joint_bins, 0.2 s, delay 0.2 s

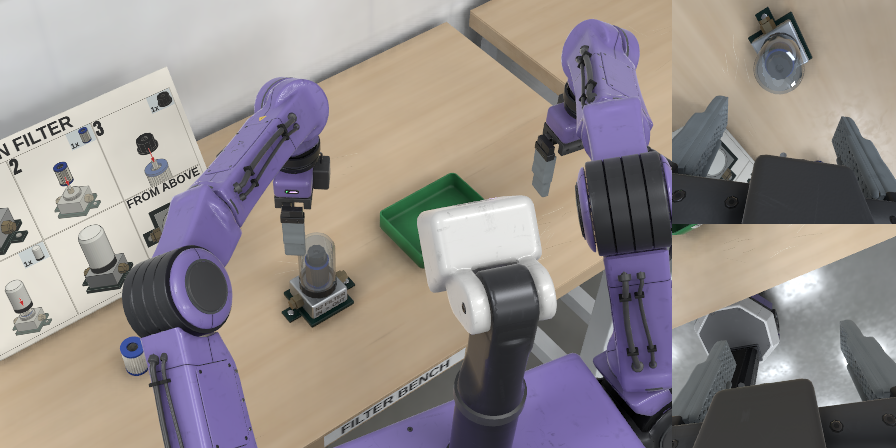R joints 170 -12 -28 106 41 -84 -8, 427 -367 256, 0 0 -100, 0 -100 0, 94. L joints 129 0 52 63 -9 -97 -42, 554 -4 199, 0 0 -100, -89 46 0, 94. Torso joints 656. Base. Camera -369 321 1300, 61 -25 -75, -40 -92 -2

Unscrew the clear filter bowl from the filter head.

128 128 128 128 128 128 128 255 124 130 134 128 121 128 102 255 128 128 128 128
